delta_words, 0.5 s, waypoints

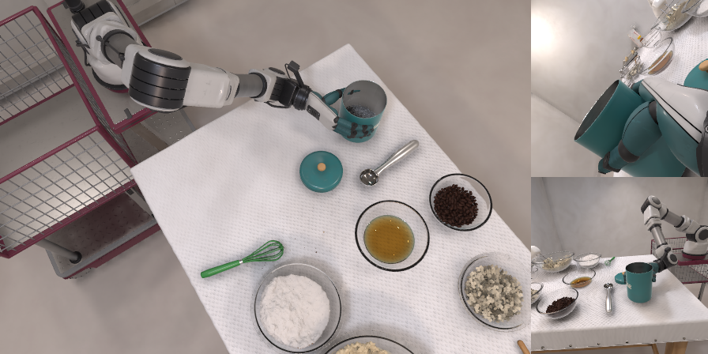R 166 1020 583, 98 9 19, 19 0 -98, 96, tips 15 -7 124, 20 109 120, 3 107 125, -13 108 121. Camera 1975, -7 93 37, 100 7 0

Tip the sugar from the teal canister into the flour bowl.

R left 14 up 67 near 43 tipaway 9 cw 5 tipright 4 close 12t499533501i500485504m501483502r502492502
